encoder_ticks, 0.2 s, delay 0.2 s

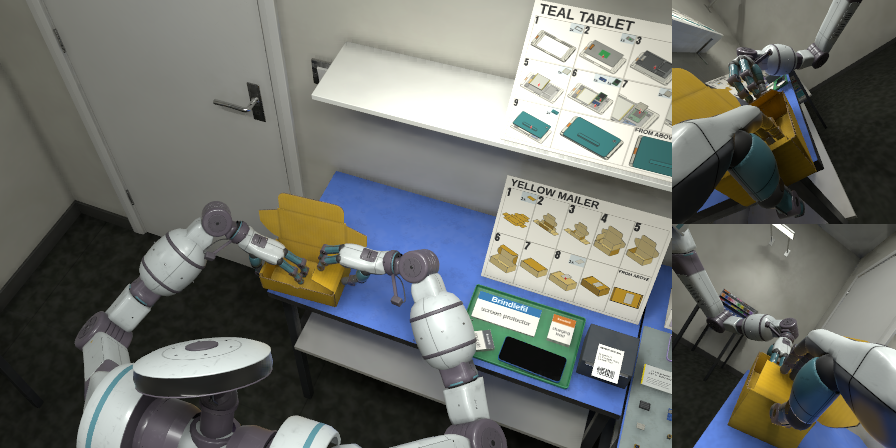R joints 78 38 -32 105 109 -65 -46, 695 -37 894, 3 58 -81, 4 81 58, 54, tips 22 21 153, 30 96 155, 6 95 155. L joints 74 40 -28 105 94 -81 -44, 691 130 807, 2 -25 -97, -6 97 -25, 100, tips 21 2 153, 30 -118 155, 6 -119 154. Torso joints 280. Base. Camera -277 -493 2487, 56 25 -79, 34 -94 -6
2937,2484,1681,3247,3284,1314,1521,54,22,21,153,30,96,155,6,95,155,2894,2506,1726,3247,3112,1130,1542,100,21,2,153,30,-118,155,6,-119,154,280,0,0,2048

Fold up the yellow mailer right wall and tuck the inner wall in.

2985,2487,1631,3254,3221,1284,1578,54,22,21,153,30,95,154,5,96,155,2898,2506,1718,3244,3104,1124,1547,98,21,2,153,30,-118,155,6,-116,156,280,0,0,2048
